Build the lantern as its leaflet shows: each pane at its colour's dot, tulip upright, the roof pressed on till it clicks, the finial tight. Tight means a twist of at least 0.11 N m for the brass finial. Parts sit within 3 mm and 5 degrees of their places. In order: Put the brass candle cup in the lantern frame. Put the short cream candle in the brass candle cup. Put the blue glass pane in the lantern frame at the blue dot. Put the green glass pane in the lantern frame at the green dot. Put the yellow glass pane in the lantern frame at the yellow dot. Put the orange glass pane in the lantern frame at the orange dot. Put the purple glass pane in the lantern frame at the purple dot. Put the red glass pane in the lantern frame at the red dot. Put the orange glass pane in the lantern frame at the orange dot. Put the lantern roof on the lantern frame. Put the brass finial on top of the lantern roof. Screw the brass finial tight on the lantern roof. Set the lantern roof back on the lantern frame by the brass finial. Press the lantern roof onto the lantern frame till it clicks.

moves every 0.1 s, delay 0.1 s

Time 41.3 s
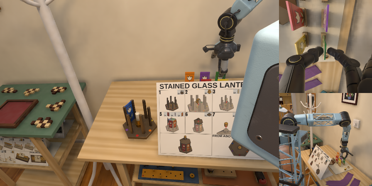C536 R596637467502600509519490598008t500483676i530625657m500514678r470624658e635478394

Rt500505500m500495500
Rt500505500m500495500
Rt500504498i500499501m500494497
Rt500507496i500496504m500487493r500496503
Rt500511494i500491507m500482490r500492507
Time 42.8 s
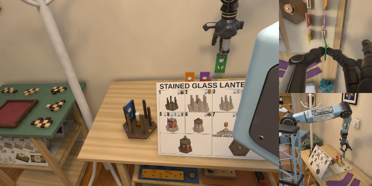C536 R591608464502599510520489597000t500488675i530601674m500509678r470605672e637454389

R446495477
R446498476499499500500
R446497477
R445497477
R445497476500499500500
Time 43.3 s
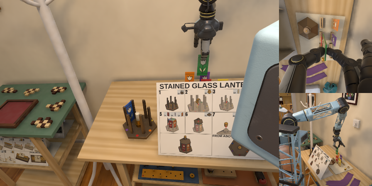C536 R565604454502600510518490598000t500488675i530600675m500509678r470605672e622447394

R446498475
R446498475500499500500
R445498475
R445498476
R446498475500499500500
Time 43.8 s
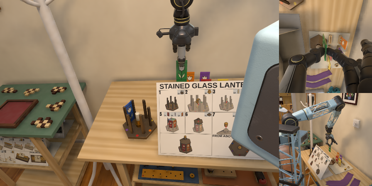C536 R537602444502600510517490598000t500488675i530600675m500509678r470605672e603445399

R447498476
R448498476
R448498477
R447498476500499500500
R448499477
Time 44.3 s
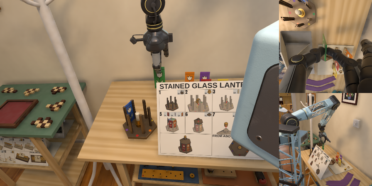C536 R510601433502600510516490598000t500488675i530600675m500509678r470605672e582446402

R452500478e473515503
R460502481e479516503
R468506484e486519504
R479510490e491519504
R489512494e498517504
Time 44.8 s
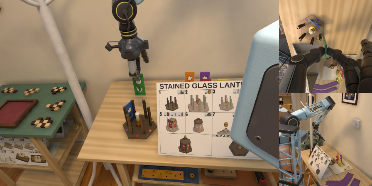C536 R488602424502600510516490598000t500488675i530600675m500509678r470605672e565450402

R497509497e505514504
hold
R500501498
hold
hold
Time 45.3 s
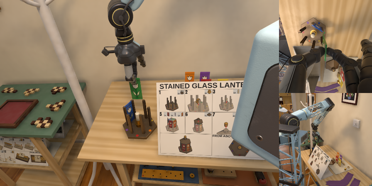C536 R485606423502600510516490598000t500488675i530600675m500509678r470605672e562453403

hold
hold
R500501498
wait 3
R500501498
R500503498
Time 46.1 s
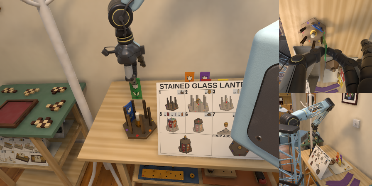C536 R485606423501600510515490598000t500488675i530600675m500509678r470605672e562454403

R500505498
R500506498
R499506498
R499506498501500500500
R499504498
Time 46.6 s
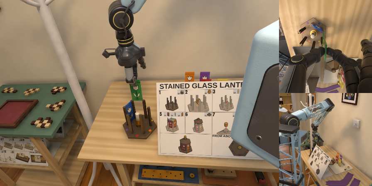C536 R485608423501600509515490598000t500488675i530600675m500509678r470605672e562455403

R500502498
hold
hold
hold
R500509498
R500519498
